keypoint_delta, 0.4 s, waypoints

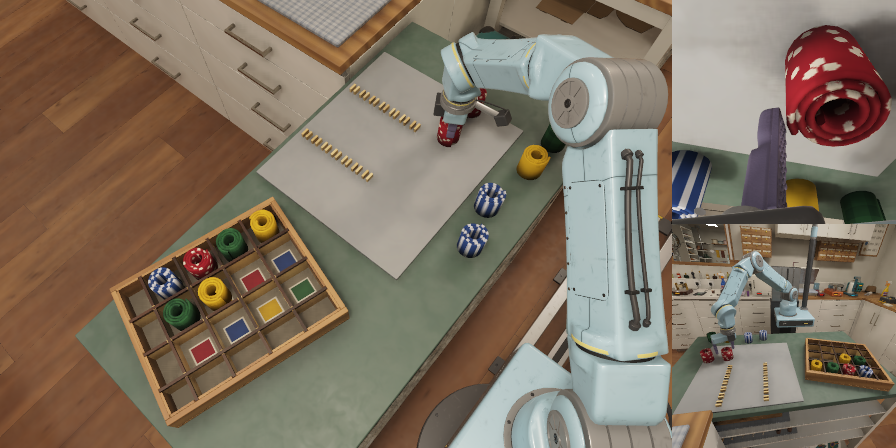R 186 839 629, 0 100 0, 22 0 98, 66. Base. Camera 910, -6 89 44, 100 7 0

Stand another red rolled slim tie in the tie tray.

R501506503499500500500500500 B500499500
